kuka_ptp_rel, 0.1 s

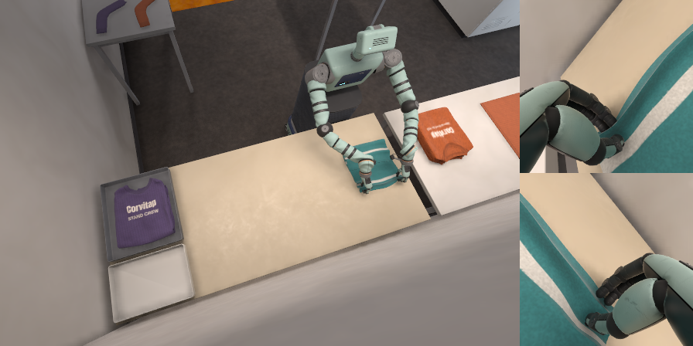R joints 77 25 -52 52 58 -68 60, 726 -104 15, 4 0 -100, 100 4 4, 20, tips 13 25 105, 18 57 105, 4 57 105. L joints 74 28 -47 54 56 -69 57, 727 134 14, 4 0 -100, -100 3 -4, 12, tips 13 -31 102, 18 -53 104, 4 -57 104. Torso joints 185. Base. Camera 941 -860 1430, -32 12 -94, 29 96 3

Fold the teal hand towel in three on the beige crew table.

R: PTP_REL {A1 -0.26, A2 0.31, A3 0.02, A4 0.91, A5 -0.07, A6 -0.45, A7 0.54}
R: GRIP(0.0)
R: SET_thumb({thumb_x 2.1, thumb_y 12.8, thumb_z -7.8})
R: SET_index({index_x -1.0, index_y -9.4, index_z -3.8})
R: SET_middle({middle_x 0.0, middle_y -6.2, middle_z -2.0})
L: PTP_REL {A1 -0.16, A2 0.06, A3 -0.03, A4 0.49, A5 -0.13, A6 -0.25, A7 0.41}
L: GRIP(0.0)
L: SET_thumb({thumb_x 0.5, thumb_y -2.2, thumb_z -1.2})
L: SET_index({index_x -0.3, index_y 2.7, index_z -1.0})
L: SET_middle({middle_x 0.0, middle_y 1.9, middle_z 0.4})
